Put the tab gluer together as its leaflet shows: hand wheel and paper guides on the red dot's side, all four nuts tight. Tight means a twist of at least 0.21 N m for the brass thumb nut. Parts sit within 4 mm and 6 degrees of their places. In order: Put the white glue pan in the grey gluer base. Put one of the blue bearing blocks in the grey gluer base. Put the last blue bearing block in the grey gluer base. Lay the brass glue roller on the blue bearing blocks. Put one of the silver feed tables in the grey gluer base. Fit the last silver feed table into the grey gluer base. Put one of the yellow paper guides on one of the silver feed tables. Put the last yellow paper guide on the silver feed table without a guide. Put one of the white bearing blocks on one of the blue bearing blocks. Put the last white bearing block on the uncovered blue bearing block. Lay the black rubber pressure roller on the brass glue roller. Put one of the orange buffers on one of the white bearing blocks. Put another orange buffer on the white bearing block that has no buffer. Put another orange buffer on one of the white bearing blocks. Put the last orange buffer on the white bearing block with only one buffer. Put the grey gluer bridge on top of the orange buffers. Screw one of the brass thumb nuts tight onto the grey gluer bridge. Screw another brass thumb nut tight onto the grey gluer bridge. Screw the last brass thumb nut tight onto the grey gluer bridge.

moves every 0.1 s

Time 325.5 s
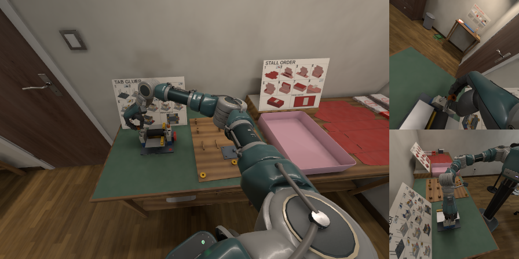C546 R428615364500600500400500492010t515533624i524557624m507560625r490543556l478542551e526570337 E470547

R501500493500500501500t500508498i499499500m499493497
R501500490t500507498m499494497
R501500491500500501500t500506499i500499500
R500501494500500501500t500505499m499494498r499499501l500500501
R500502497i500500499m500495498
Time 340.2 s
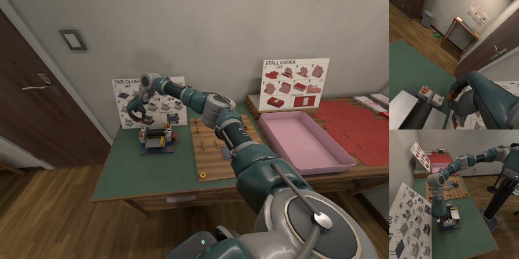C546 R426614378500600500400500492010t515535624i524559625m506559625r490543556l478542551e516568336 E470547

Rt501512496
Rt501510497i498494498
Rt501509497m500495498
Ri499495498
Rt501508497m500496498
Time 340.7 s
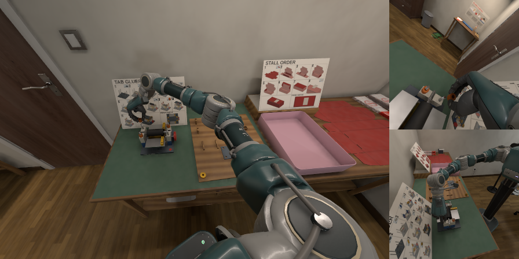C546 R426614378500600500400500492010t515534624i524559625m506559625r490543556l478542551e516568336 E470547

Rt501508498
Rt501509497
R501499497t502512496i498494498m500495498
R502500494501500502500t502513496
R502500492501500503500
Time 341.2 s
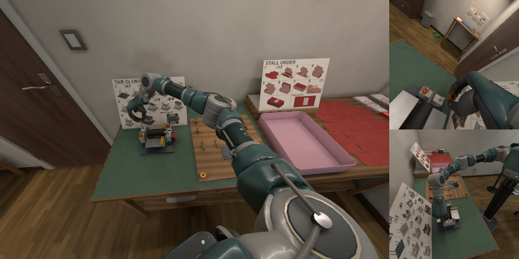C546 R427614378500600500400500492010t515534623i524559625m506559625r490543556l478542551e518569336 E470547

R502501491501500503500m500494498e509502502
R502501493
R501501495500500501500
R500502498
R499502498t501511497m499495498
